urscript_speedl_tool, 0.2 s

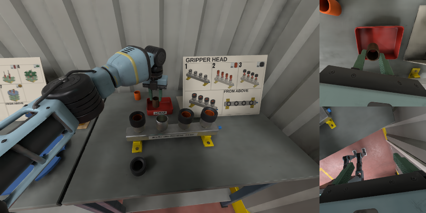R 419 134 75, 0 100 0, 99 0 -12, 110. L -21 358 472, 0 100 0, 99 0 -17, 36. Base. Head 7 41. Camera 445, 0 66 75, 100 0 0

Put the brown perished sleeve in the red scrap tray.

speedl(in_tool([0.000, 0.000, 0.000, 0.00, 0.00, 0.00]), a=5) # right
rq_move(0) # right
speedl(in_tool([0.000, -0.001, 0.023, 0.00, 0.00, 0.00]), a=5) # left
rq_move(195) # left
set_base([0.000, 0.000, 0.00])
set_head([0.00, 0.00])
